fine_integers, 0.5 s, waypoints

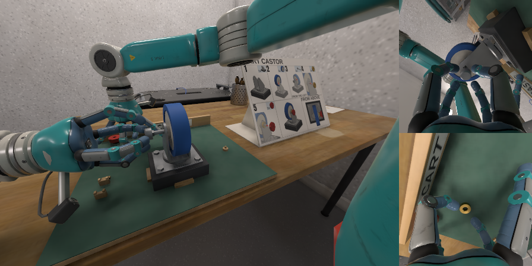R 541 -141 28, 0 0 -100, -84 54 0, 32, tips 0 -23 111, 96 0 108, 0 22 111, -93 0 112. L 374 -122 122, -31 -95 0, 0 0 -100, 35, tips 0 24 123, 24 0 123, 0 -25 123, -24 0 123. Base. Head -41 26. Camera 147 -61 227, 68 -60 -43, -66 -75 0
54118,-14100,2836,15024,-27575,-38,3203,0,-2296,11118,9630,0,10823,0,2247,11127,-9276,0,11158,37352,-12203,12208,-3170,-20516,20537,3481,0,2369,12289,2434,0,12278,0,-2452,12314,-2387,0,12253,0,0,0,-7215,4488

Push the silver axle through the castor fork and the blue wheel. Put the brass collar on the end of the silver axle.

54163,-14003,1256,15033,-27588,-35,1924,0,-1602,11120,9676,0,10887,0,1510,11140,-9591,0,10844,37110,-12580,12169,-3181,-20540,20519,1820,0,1567,12289,1772,0,12282,0,-1506,12322,-1658,0,12259,-1,-1,-2,-7213,4489
